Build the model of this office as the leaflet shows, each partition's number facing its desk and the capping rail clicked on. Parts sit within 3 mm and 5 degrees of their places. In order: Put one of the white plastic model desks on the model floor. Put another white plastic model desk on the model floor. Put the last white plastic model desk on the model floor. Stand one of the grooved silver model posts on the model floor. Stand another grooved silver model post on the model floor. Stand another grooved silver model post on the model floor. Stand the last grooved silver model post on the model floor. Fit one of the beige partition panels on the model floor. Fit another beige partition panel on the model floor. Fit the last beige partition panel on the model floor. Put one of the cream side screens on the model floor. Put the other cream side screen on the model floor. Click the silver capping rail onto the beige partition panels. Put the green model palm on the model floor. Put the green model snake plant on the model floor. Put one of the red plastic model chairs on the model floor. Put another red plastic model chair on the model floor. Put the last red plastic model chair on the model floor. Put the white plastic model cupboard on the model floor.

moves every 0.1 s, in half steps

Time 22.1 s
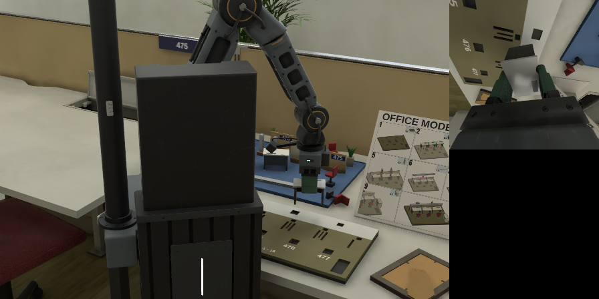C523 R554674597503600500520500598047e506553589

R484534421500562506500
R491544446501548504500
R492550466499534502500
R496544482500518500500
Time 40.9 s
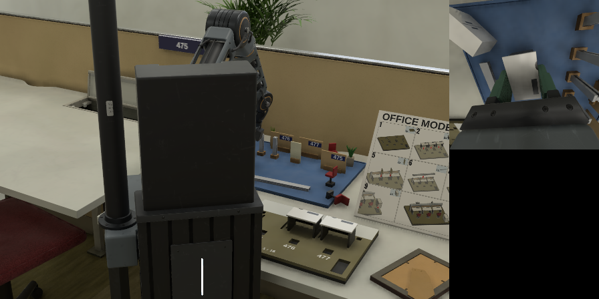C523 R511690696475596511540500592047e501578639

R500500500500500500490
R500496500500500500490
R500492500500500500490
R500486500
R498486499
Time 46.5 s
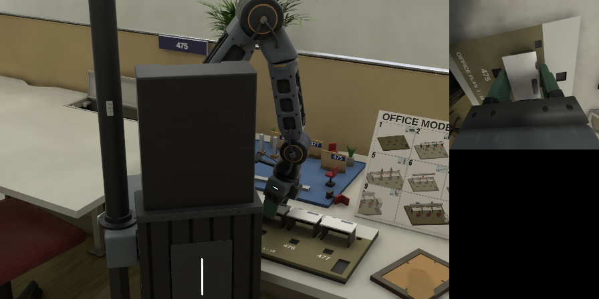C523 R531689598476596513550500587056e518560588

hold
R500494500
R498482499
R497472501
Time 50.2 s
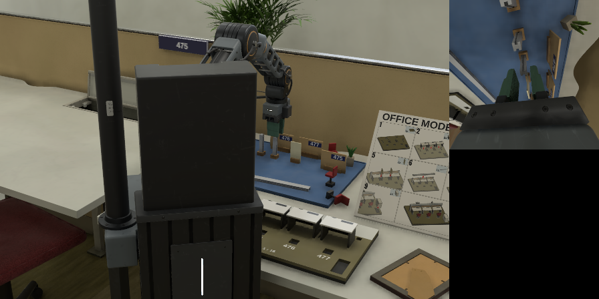C523 R540679709500600500550500587024e506587643

R501512496
R501522496
R501526498
R500522500
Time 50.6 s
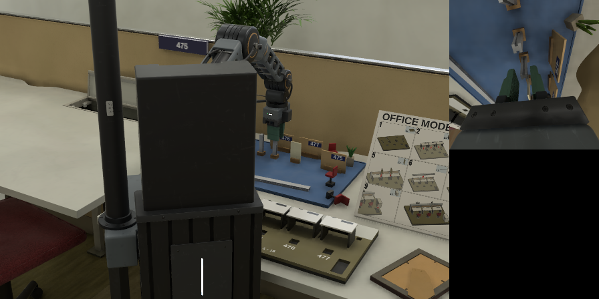C523 R540683709500600500550500587024e507589644

R499512502
hold
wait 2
R500500500500500500476
hold
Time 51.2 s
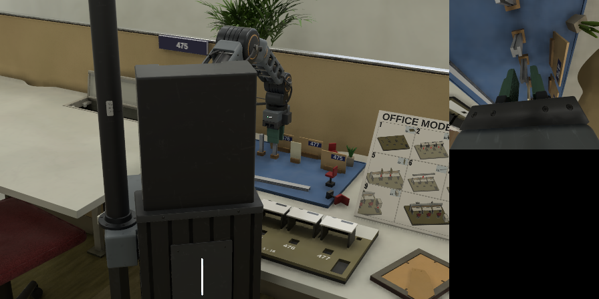C523 R540685709500600500550500587024e507590645

hold
hold
hold
hold
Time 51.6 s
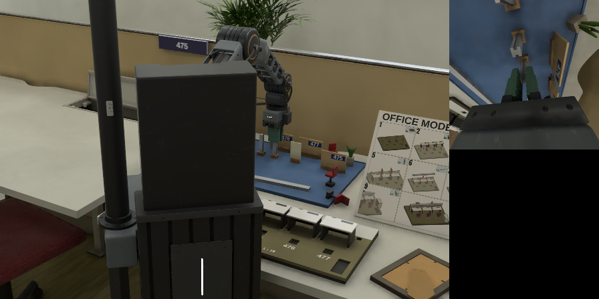C523 R540685709500600500550500587011e507590645

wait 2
R500498500
R500494500
R500488500
R501484498
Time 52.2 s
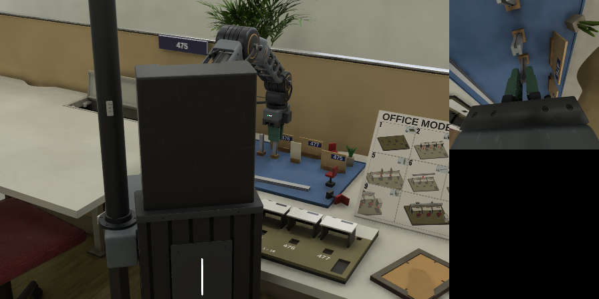C523 R540683709500600500550500587011e507589644

R501482498
R500478500
R498482499
hold
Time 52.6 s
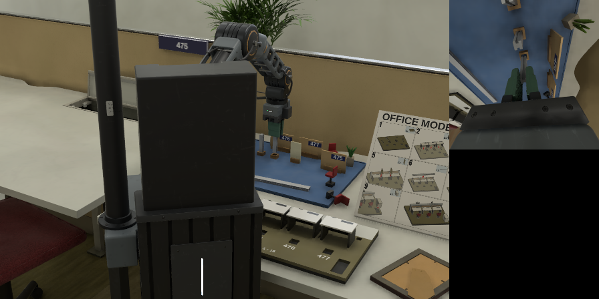C523 R540679709500600500550500587011e507587643

R500498500
hold
hold
R499486496
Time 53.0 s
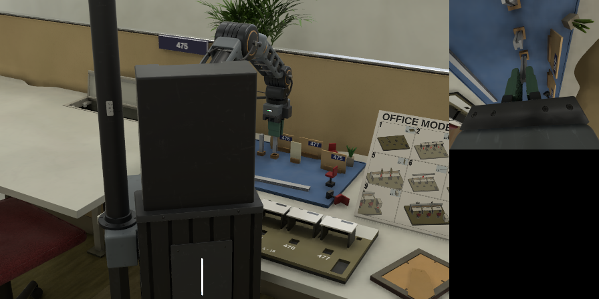C523 R540679709500600500550500587011e507587643

R500472487
R500462468
R502462450
R502466425
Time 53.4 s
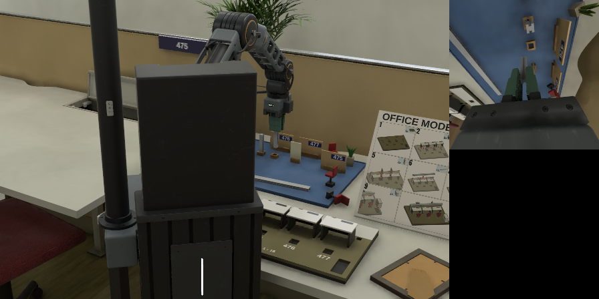C523 R540672701500600500550500587011e505579638

R503472402
R506480382
R507486372
R504492373
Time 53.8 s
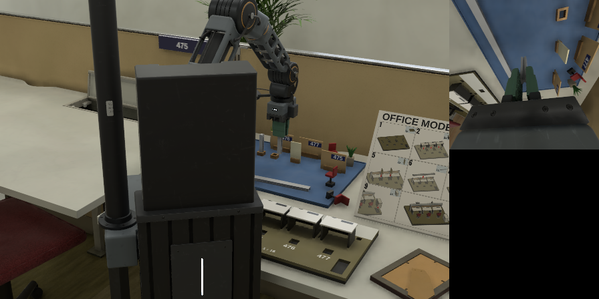C523 R541668676500600501550499587011e504565624

R502494374
R503500372
R508504370
R507504372
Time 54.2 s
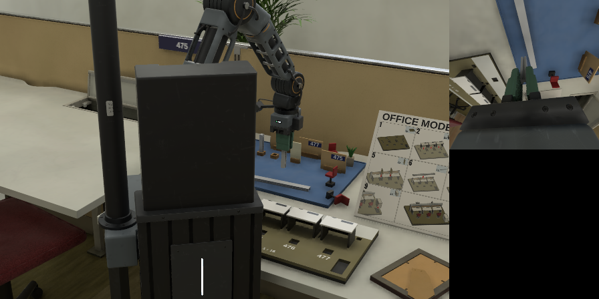C523 R542668650500600501550500587011e502557610

R506500375
R506500375
R510502375
R509510379499500502500
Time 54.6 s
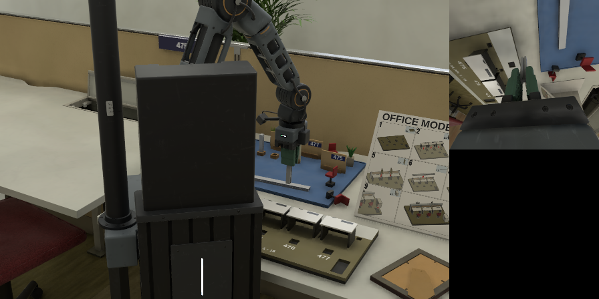C523 R544668624500600501550499587011e499552597

R505518384
R503524398
R504528413
R504536436
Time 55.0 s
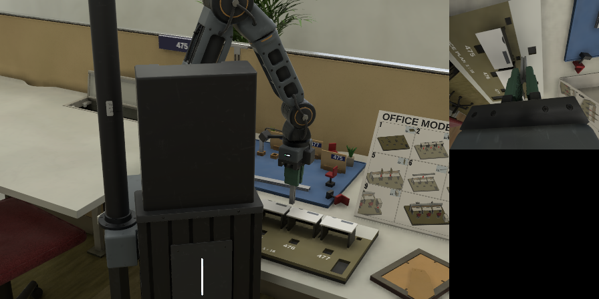C523 R544674604499600501550500587011e501551590

R504542457
R503540478
R503530491
R501516496
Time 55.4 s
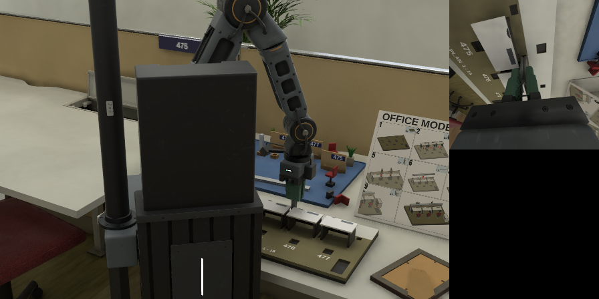C523 R545681599499600500550500587011e508555590

hold
hold
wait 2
R500500500501500498500
R500502500
